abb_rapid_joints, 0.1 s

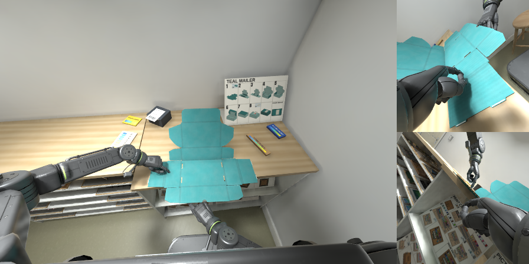R joints -17 29 -55 108 126 26 -116, 270 -1 804, 34 24 -91, 74 53 42, 0, tips 28 65 79, 24 93 102, 4 33 54, -9 31 49, -19 32 46. L joints 57 53 -92 89 110 -40 -70, 445 184 868, 0 -3 -100, -9 100 -3, 0, tips 28 -66 80, 24 -92 102, 5 -34 54, -8 -31 49, -18 -32 45. Torso joints 843. Base. Head -3 48. Camera 128 -5 1512, 67 -3 -74, -5 -100 0
T_ROB_R: MoveAbsJ [-17.0,28.9,-54.7,107.7,126.3,25.7,-115.9], vmax, fine, tool0;
T_ROB_R: g_MoveTo 0.0;
T_ROB_R: Set_thumb [27.5,65.4,79.4];
T_ROB_R: Set_index [24.3,92.8,102.0];
T_ROB_R: Set_middle [4.4,33.4,54.2];
T_ROB_R: Set_ring [-8.6,31.5,49.2];
T_ROB_R: Set_little [-18.6,31.6,46.1];
T_ROB_L: MoveAbsJ [56.8,52.6,-91.9,89.1,110.0,-39.8,-70.2], vmax, fine, tool0;
T_ROB_L: g_MoveTo 0.0;
T_ROB_L: Set_thumb [27.8,-65.8,79.7];
T_ROB_L: Set_index [24.1,-92.0,102.4];
T_ROB_L: Set_middle [4.8,-34.0,53.6];
T_ROB_L: Set_ring [-8.4,-31.4,49.5];
T_ROB_L: Set_little [-18.1,-32.0,45.4];
Set_torso [842.9];
Set_base [0.0,0.0,0.0];
Set_head [-3.0,48.0];

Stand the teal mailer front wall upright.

T_ROB_R: MoveAbsJ [-16.3,29.1,-55.1,107.8,127.4,26.0,-116.5], vmax, fine, tool0;
T_ROB_R: Set_thumb [27.6,65.7,79.4];
T_ROB_R: Set_middle [4.4,33.4,54.1];
T_ROB_R: Set_ring [-8.8,31.5,49.7];
T_ROB_R: Set_little [-17.8,31.3,46.4];
T_ROB_L: MoveAbsJ [57.2,52.0,-93.0,88.7,108.1,-39.7,-68.8], vmax, fine, tool0;
T_ROB_L: Set_thumb [27.8,-65.4,79.3];
T_ROB_L: Set_index [23.1,-77.9,106.4];
T_ROB_L: Set_ring [-8.5,-31.4,49.6];
T_ROB_L: Set_little [-18.0,-32.0,45.2];
Set_base [0.1,-0.2,0.0];
Set_head [-3.1,48.0];
